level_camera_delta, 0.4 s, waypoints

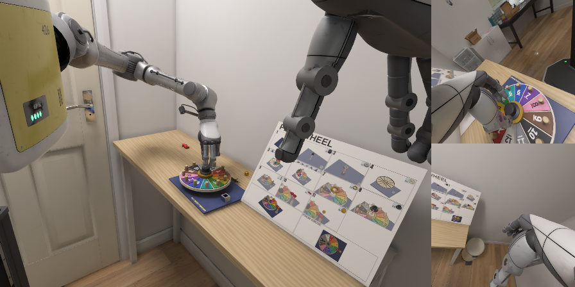R 123 80 214, 0 100 0, 99 0 16, 104, tips 9 -10 133, 25 112 135, 7 113 135, -11 113 131. L -14 414 853, -1 100 1, -30 -1 95, 39, tips 14 -23 134, 26 -78 135, 7 -78 135, -11 -43 71. Base. Camera 519, 2 38 93, 100 -5 0

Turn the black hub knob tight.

R500500500500500500500 L500501499499423498498t500499500i500500500m500501501r500499500 B500500500
